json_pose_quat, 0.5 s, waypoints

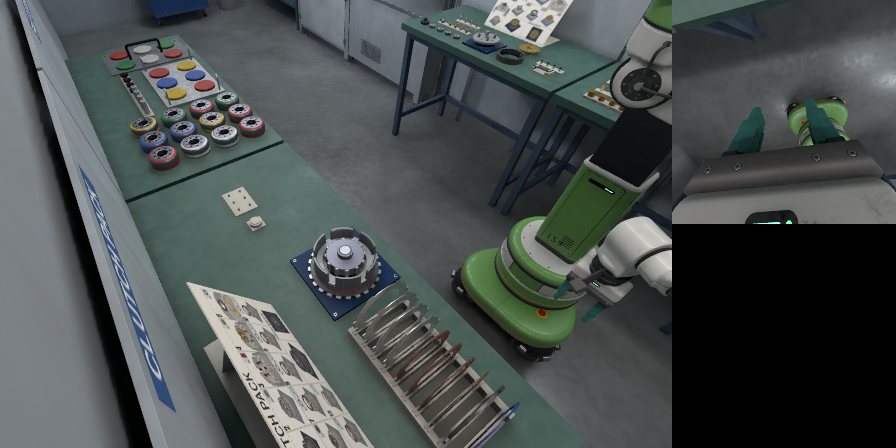R 603 202 997, 3 1 -100, -1 -100 -1, 58. Base. Camera 1281 207 1721, -38 -54 -75, -82 58 1
{"arm": {"position": [0.603, 0.202, 0.997], "rotation": [0.003, -1.000, 0.004, -0.017], "gripper": 0.058}, "base": [0.000, 0.000, 0.000]}

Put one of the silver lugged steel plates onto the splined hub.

{"arm": {"position": [0.736, 0.066, 0.998], "rotation": [-0.001, -0.979, 0.003, -0.206], "gripper": 0.018}}
